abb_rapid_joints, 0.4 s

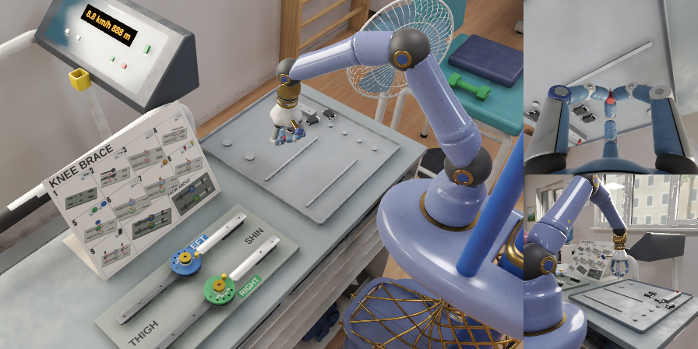R joints -11 33 2 92 -2 53 -18, 555 107 97, 3 0 -100, 85 52 3, 8, tips 0 -12 132, 10 6 132, -10 5 132. Torso joints 538. Base. Camera -128 1030 1138, 44 -53 -72, -76 -65 1
MoveAbsJ [-11.4,32.6,1.5,92.2,-1.7,53.5,-18.0], vmax, fine, tool0;
g_MoveTo 7.5;
Set_thumb [0.0,-12.1,132.2];
Set_index [10.2,5.5,131.7];
Set_middle [-10.3,5.4,132.3];
Set_torso [538.2];
Set_base [0.0,0.0,0.0];

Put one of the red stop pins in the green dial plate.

MoveAbsJ [-17.7,29.7,5.4,96.7,-3.4,52.7,-18.0], vmax, fine, tool0;
g_MoveTo 0.0;
Set_thumb [0.0,-8.3,129.7];
Set_index [5.5,3.0,128.7];
Set_middle [-4.8,2.0,128.7];
